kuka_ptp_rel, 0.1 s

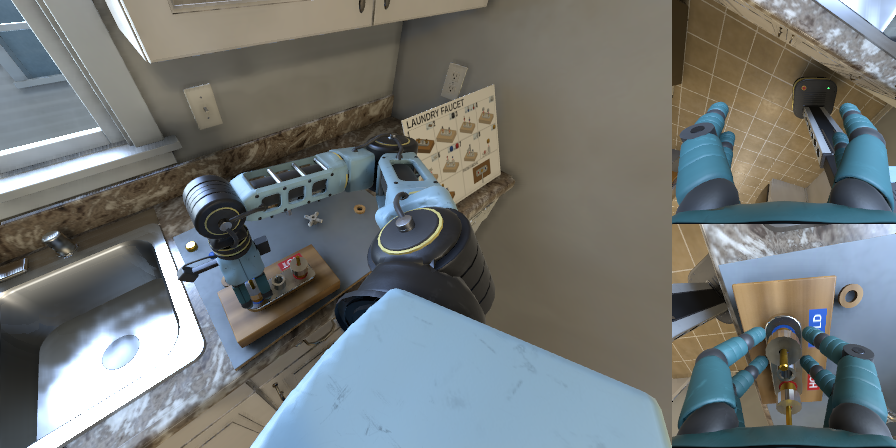R joints 55 67 -59 133 -101 97 -86, 352 -226 100, 0 0 -100, 84 -54 0, 37, tips 19 -27 131, 19 27 131, -19 26 131, -19 -27 131. L joints 4 120 21 117 -52 97 -56, 350 321 329, 0 0 -100, 0 -100 0, 112, tips 19 66 131, 19 -66 131, -19 -66 131, -19 66 131. Torso joints 778. Base. Head -63 47. Camera 89 -71 564, 31 -61 -73, -89 -45 0

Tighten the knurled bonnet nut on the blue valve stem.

R: PTP_REL {A1 0.32, A2 -0.03, A3 -0.37, A4 0.25, A5 -0.36, A6 0.05, A7 -11.26}
R: GRIP(37.4)
